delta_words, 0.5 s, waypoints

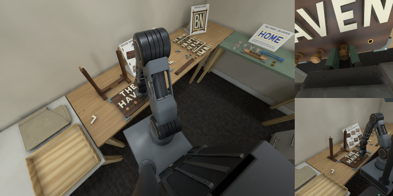R -37 690 410, 0 100 0, 75 0 66, 31. Base. Head -31 60. Camera 1497, 0 87 50, 100 0 0

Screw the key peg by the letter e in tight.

R up 1 ccw 64 B500500500
